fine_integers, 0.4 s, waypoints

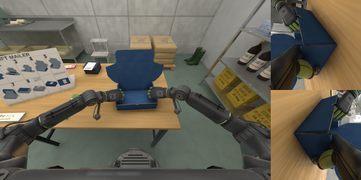R 497 -131 27, 65 2 -76, -4 100 -2, 5, tips 11 40 123, 21 60 123, 4 61 123, -12 61 122, -28 63 109. L 475 124 27, 65 5 -76, -8 100 0, 5, tips 11 -41 123, 21 -60 124, 4 -61 124, -12 -61 121, -28 -62 109. Base. Head 0 49. Camera 91 0 539, 66 0 -75, 0 -100 0
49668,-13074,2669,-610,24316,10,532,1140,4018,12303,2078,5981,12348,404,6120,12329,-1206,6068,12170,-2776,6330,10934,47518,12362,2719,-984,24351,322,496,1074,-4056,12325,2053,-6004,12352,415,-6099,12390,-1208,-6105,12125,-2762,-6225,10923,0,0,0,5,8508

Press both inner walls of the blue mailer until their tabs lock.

49607,-12956,737,-794,24074,-37,778,1118,3772,12308,2078,6186,12343,404,6364,12326,-1205,6308,12170,-2777,6581,10934,47551,12269,862,-803,24134,418,742,1056,-3804,12338,2053,-6256,12345,416,-6338,12388,-1214,-6348,12135,-2762,-6486,10922,4,1,2,11,8506
